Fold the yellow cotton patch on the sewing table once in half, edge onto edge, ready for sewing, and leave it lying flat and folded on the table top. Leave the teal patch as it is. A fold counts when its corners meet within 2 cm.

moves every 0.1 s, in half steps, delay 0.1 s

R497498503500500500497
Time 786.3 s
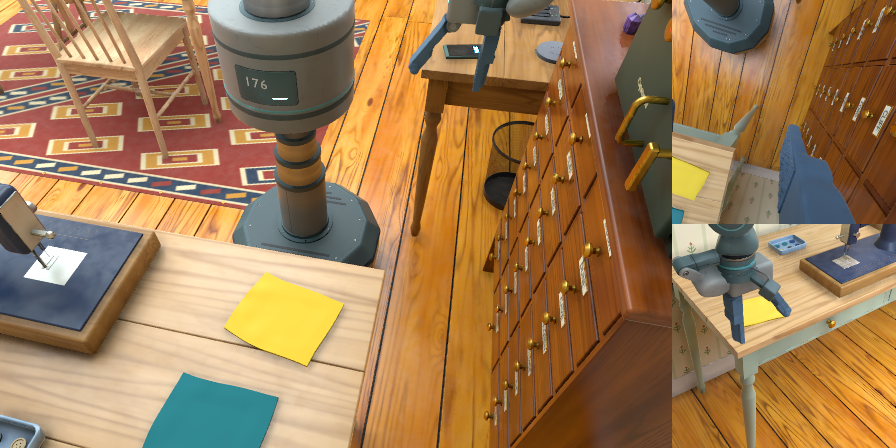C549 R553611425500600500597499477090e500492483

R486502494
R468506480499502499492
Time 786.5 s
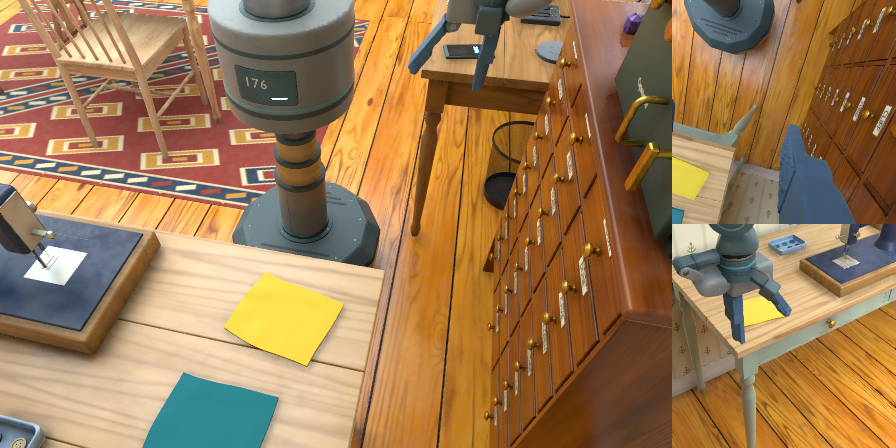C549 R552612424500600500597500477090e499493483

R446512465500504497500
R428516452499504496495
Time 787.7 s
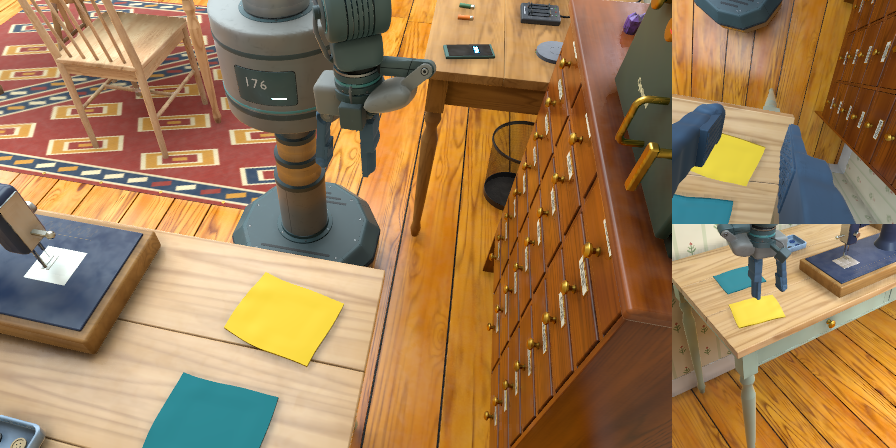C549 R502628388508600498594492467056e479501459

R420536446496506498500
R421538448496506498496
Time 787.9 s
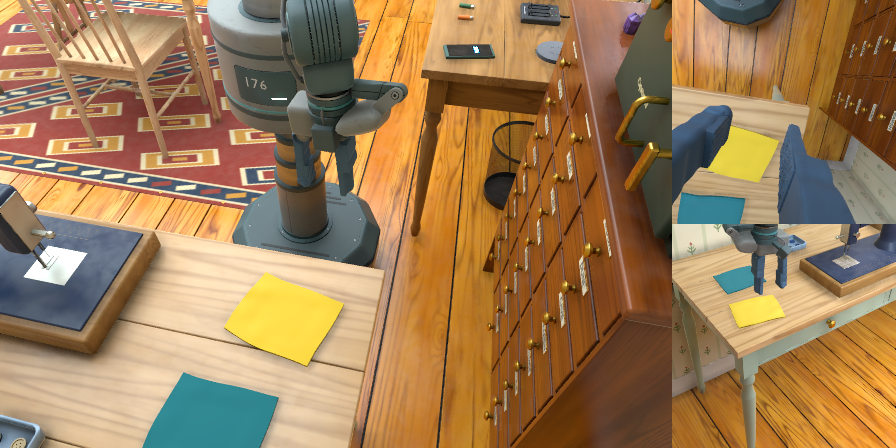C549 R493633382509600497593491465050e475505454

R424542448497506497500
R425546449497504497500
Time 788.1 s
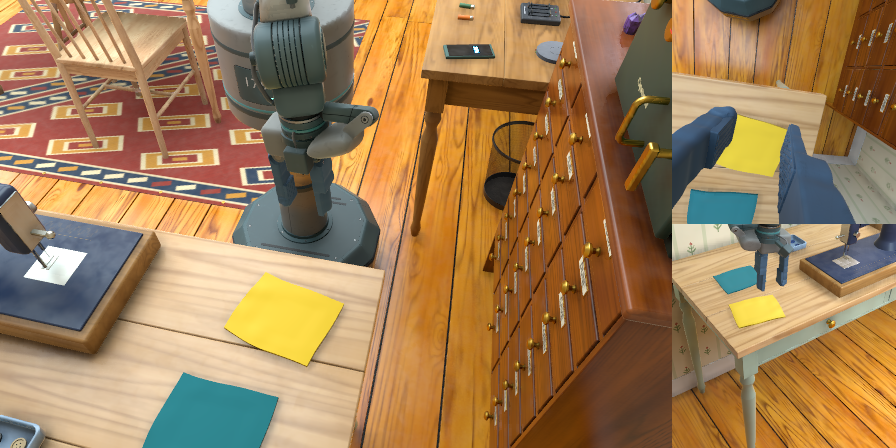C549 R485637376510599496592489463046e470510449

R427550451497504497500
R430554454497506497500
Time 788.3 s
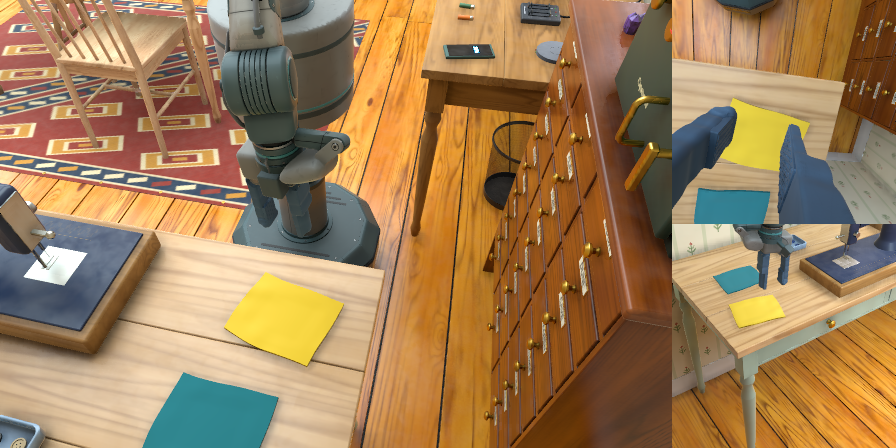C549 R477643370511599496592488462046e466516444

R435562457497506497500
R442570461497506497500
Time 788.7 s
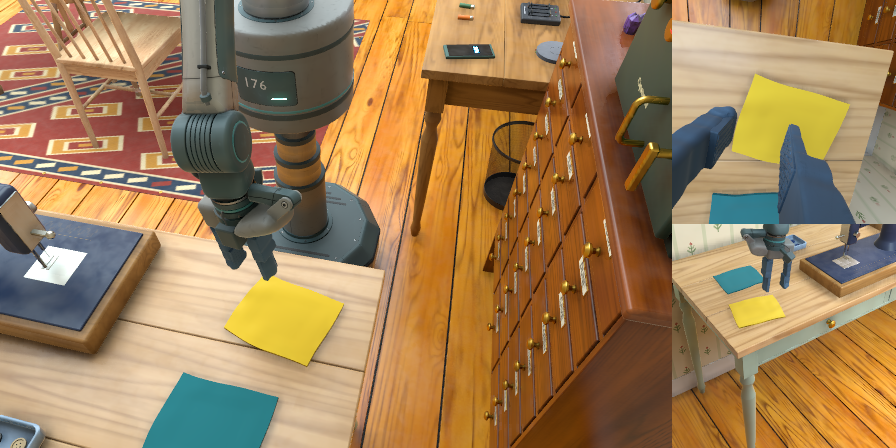C549 R465658361513599495590486458046e458530435

R481560488
R490546495497504500500
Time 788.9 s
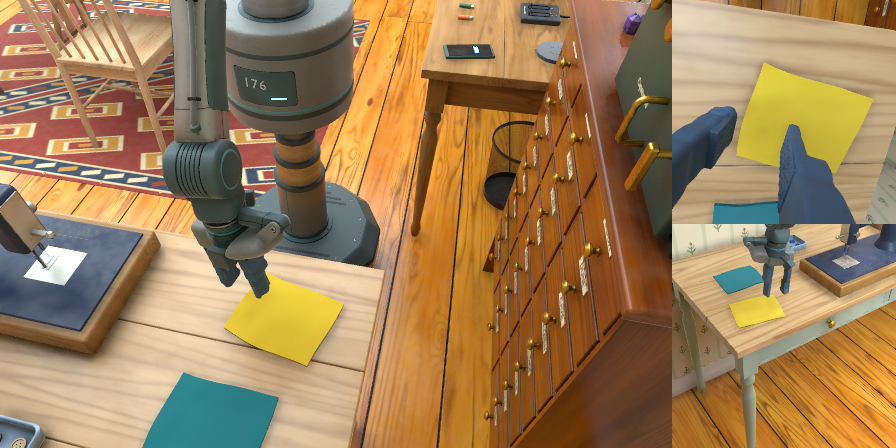C549 R462666359514599494589485457046e457536432

R497528500
R499510501
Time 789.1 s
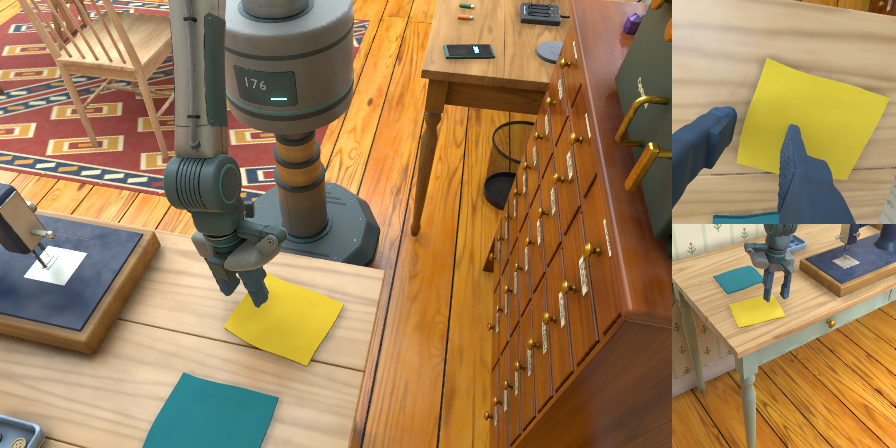C549 R462670358514599493589485456046e456539431

hold
hold
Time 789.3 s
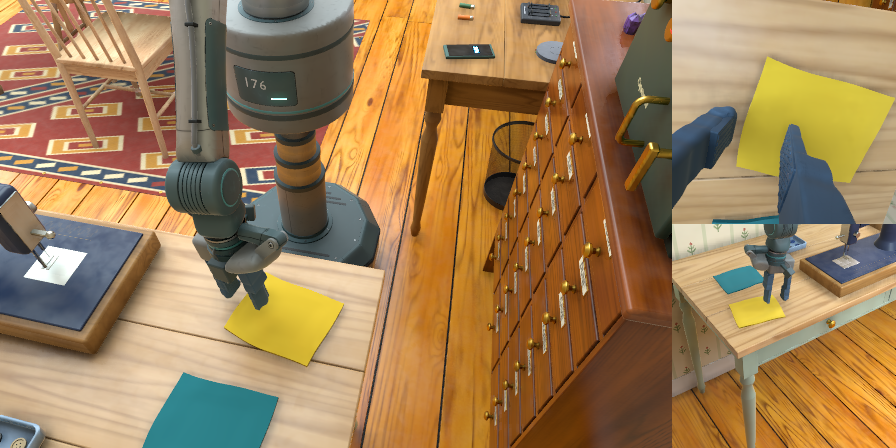C549 R462670358514599493589485456046e456539431

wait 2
R498496504
R500494506
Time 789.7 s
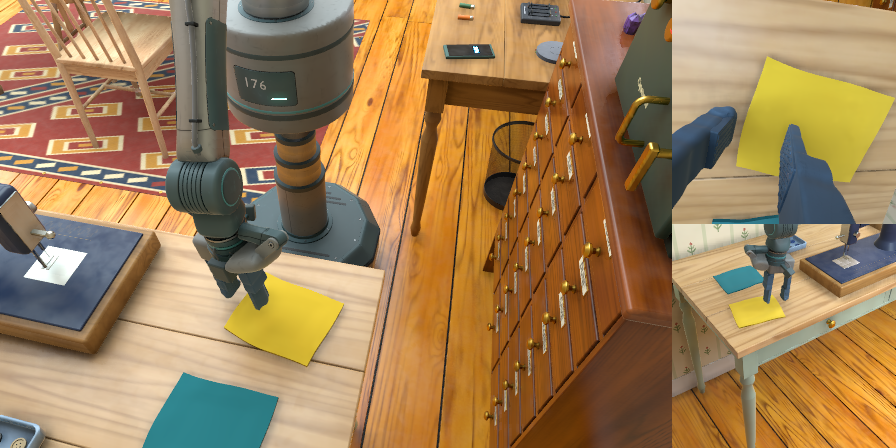C549 R462670358514599493589485456046e456539431

R498496504
hold
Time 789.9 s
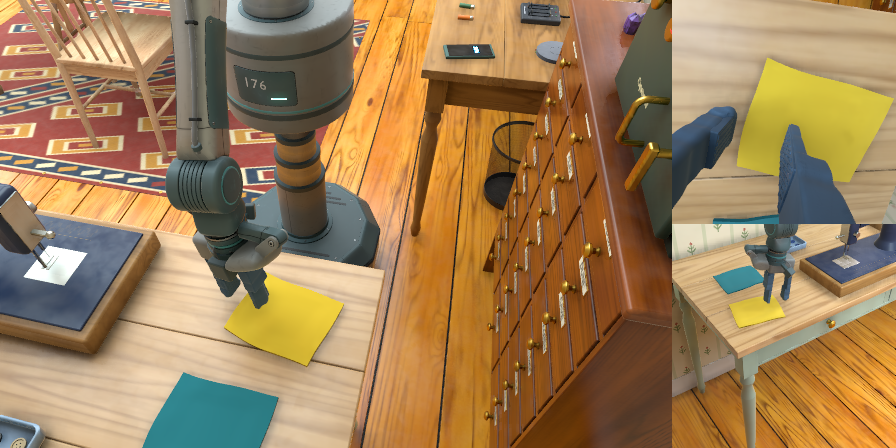C549 R462669359514599493589485456046e457538431

hold
hold
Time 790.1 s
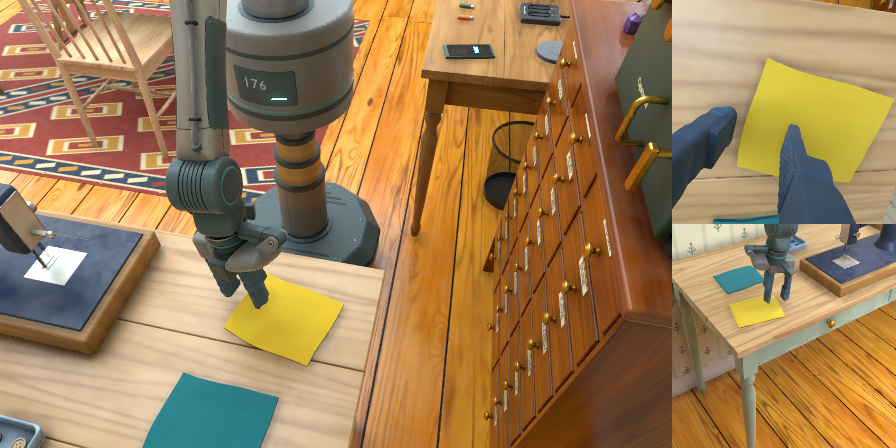C549 R462670359514599493589485456046e456538431

R498498504
R495502507
R493506507
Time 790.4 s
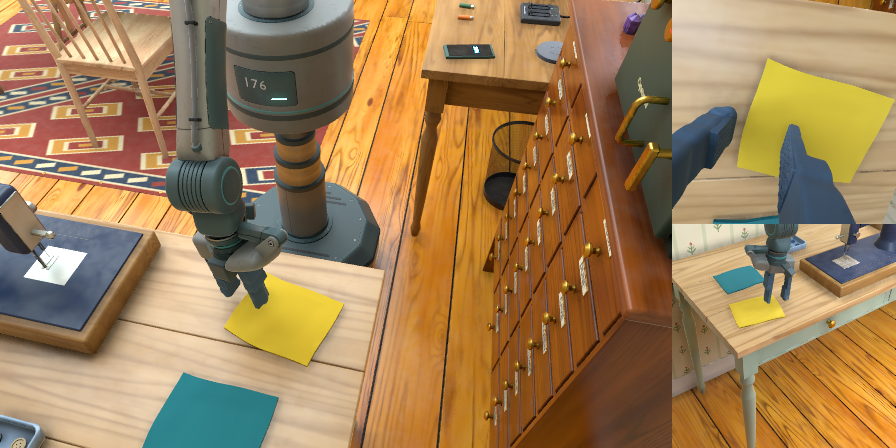C549 R461670359514599493589485456046e456538431

R493508507
R494506505
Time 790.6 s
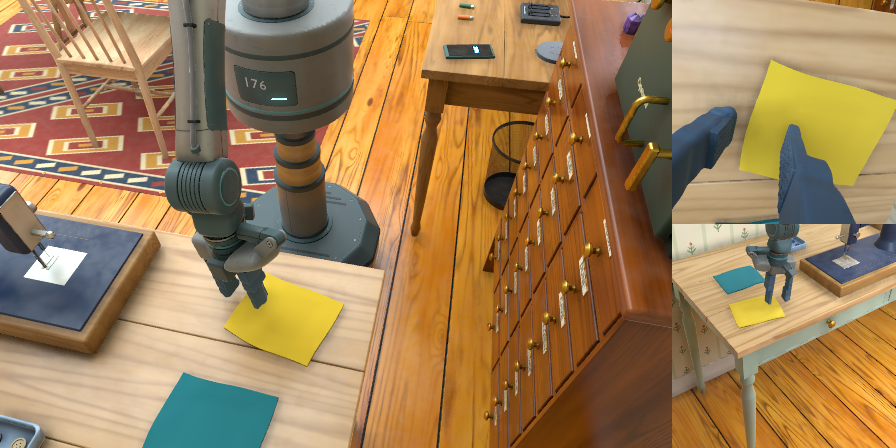C549 R461671359514599493589485456046e456539431

R494506505
R496508504
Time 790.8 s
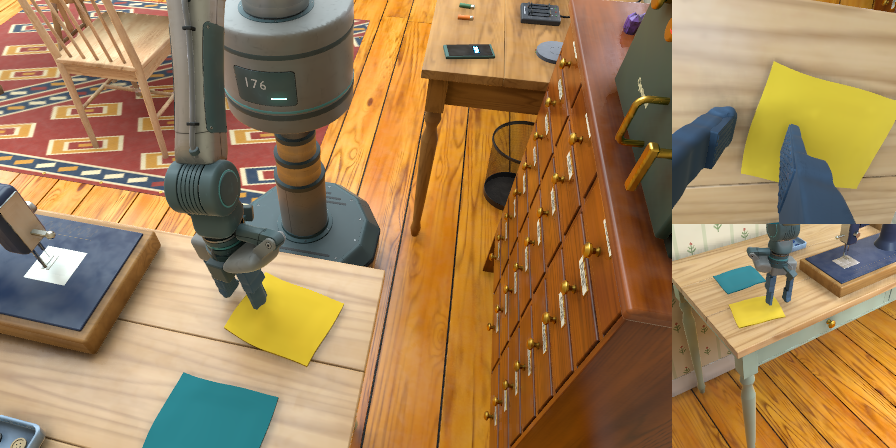C549 R460672360514599493589485456046e456539431

R498508504
R500508503
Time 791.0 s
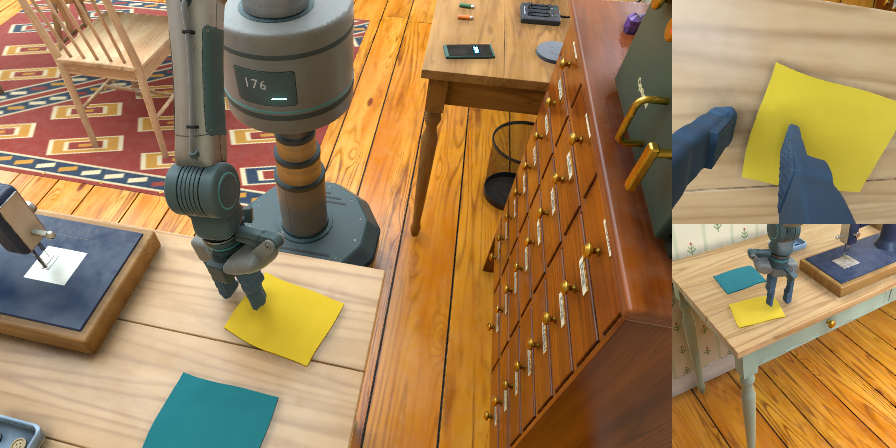C549 R460673360514599493589485456046e455540430

R500508503
R499508501
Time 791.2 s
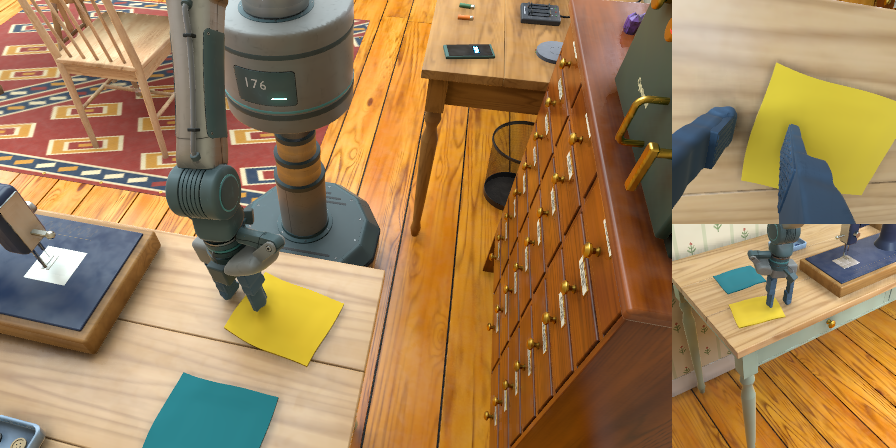C549 R460675360514599493589485456046e455541430

R497508503
R498508504
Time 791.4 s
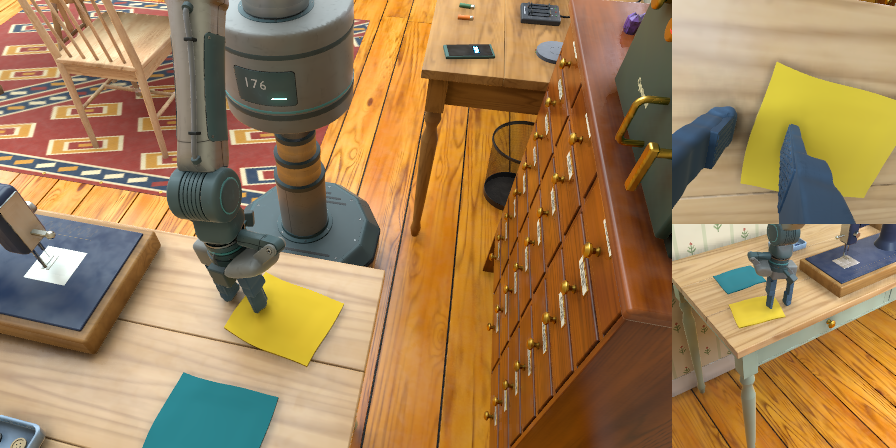C549 R460676360514599493589485456046e455542430

R500508503
R500498503
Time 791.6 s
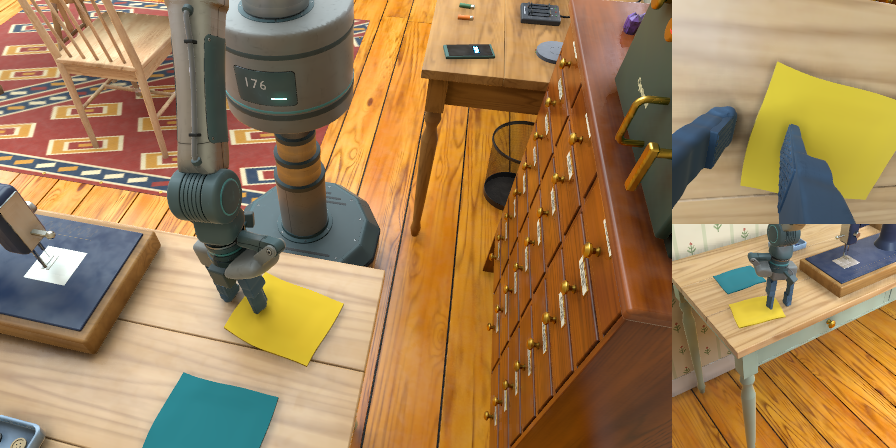C549 R460676360513599493589485456046e455542429

hold
hold
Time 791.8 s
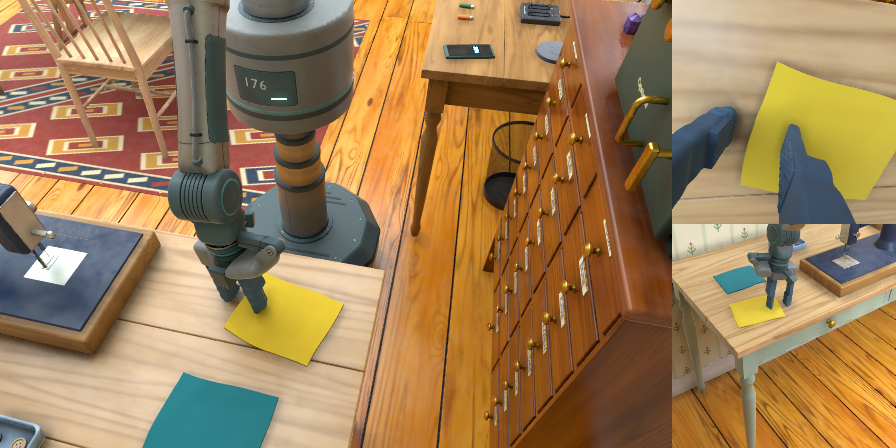C549 R460676360513599493589485456046e455542430

hold
hold
hold
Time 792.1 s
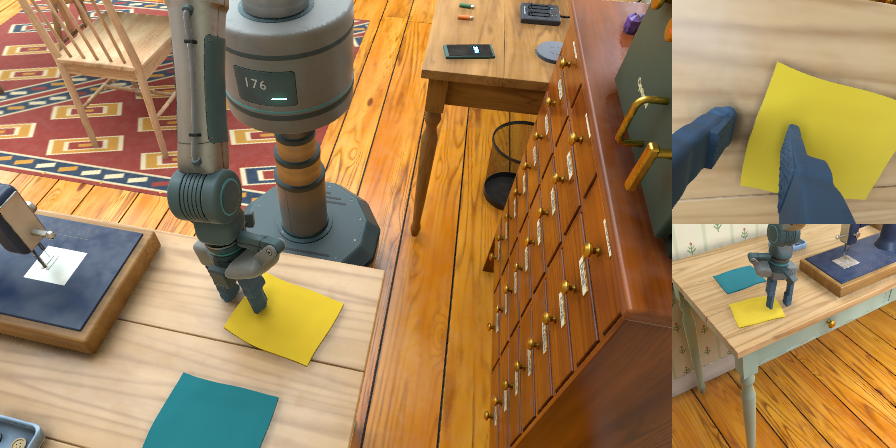C549 R460676360514599493589485456046e455542430

R500502503499500499495
R500506503500500500484
hold
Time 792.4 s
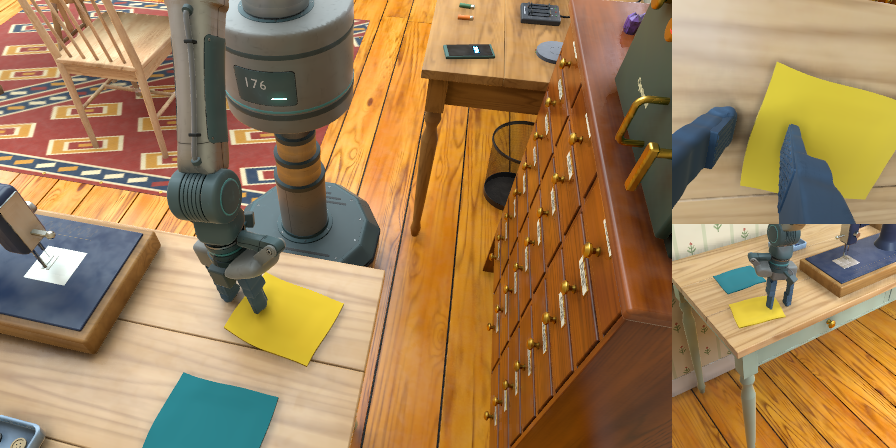C549 R460676360514599493589484456046e455542429

R500506503
hold
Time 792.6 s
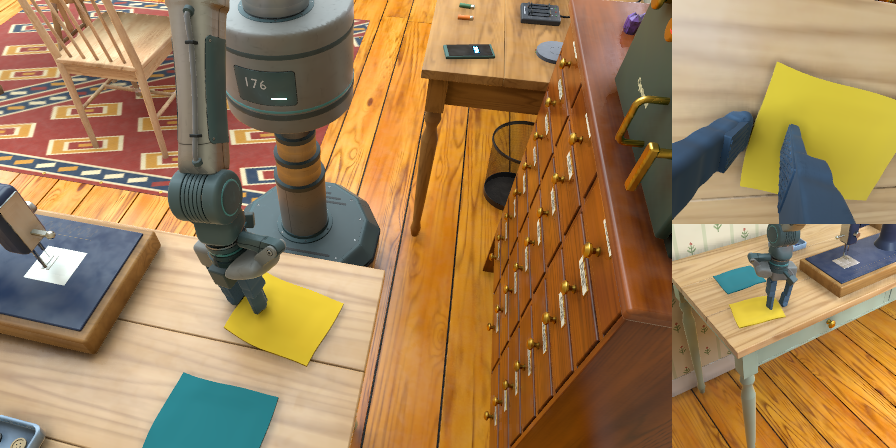C549 R460676360513599493589485456030e455542429

R500506503499500499491
hold
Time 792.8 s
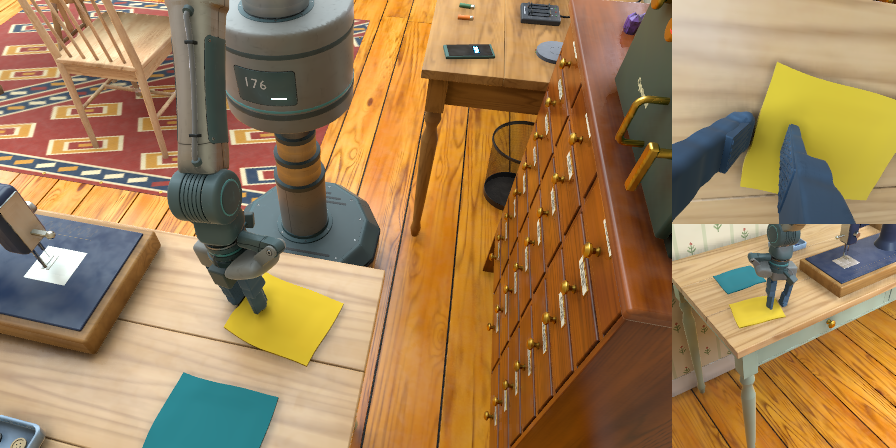C549 R460676360514599493589485456026e455542429

R500506503501500499491
hold
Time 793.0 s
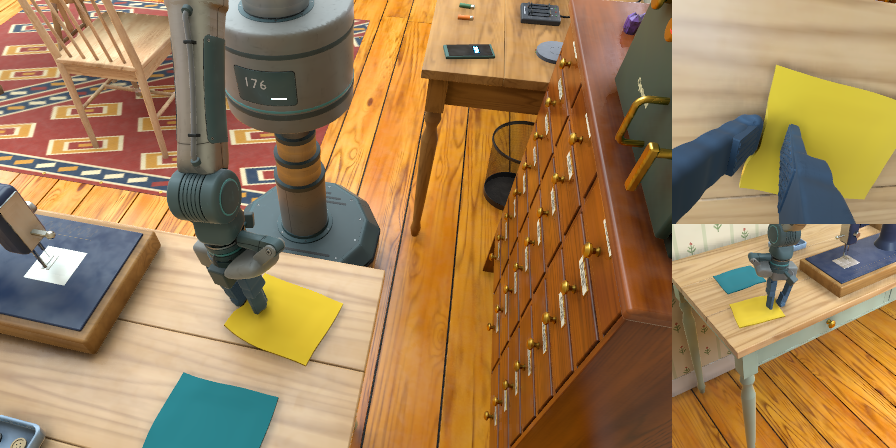C549 R460676360514599493589484456018e455543429

hold
hold
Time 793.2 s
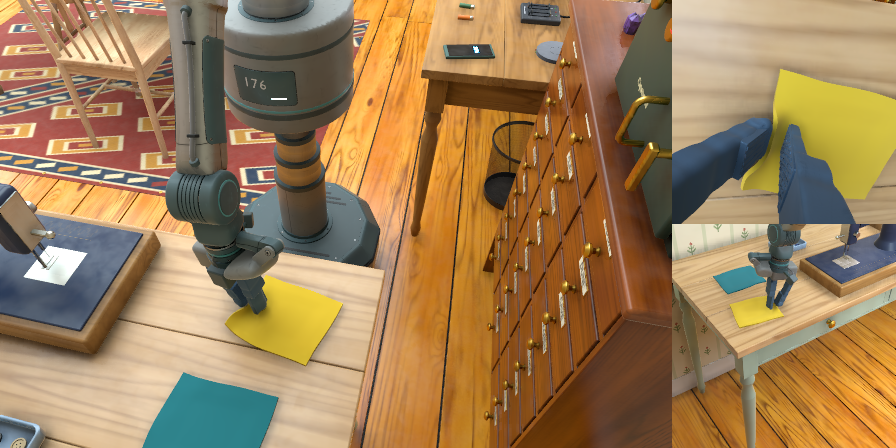C549 R460676360514599493589484456014e455543429

R500508503500500500487
hold
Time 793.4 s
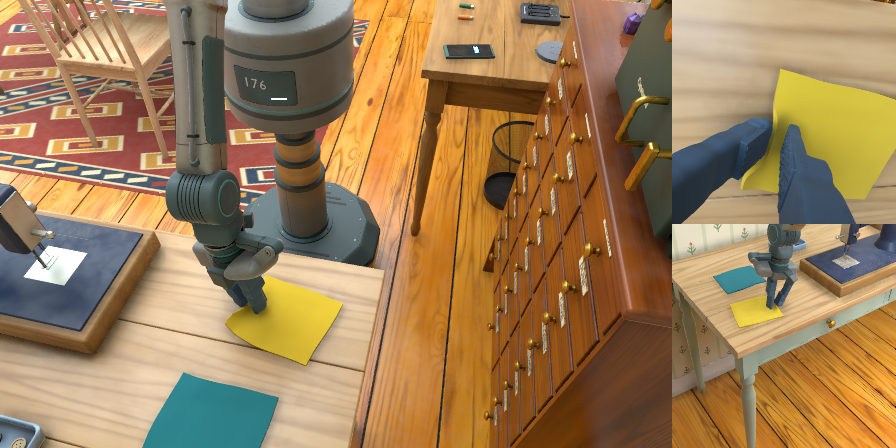C549 R460676360514599493589484456008e455543429

hold
hold
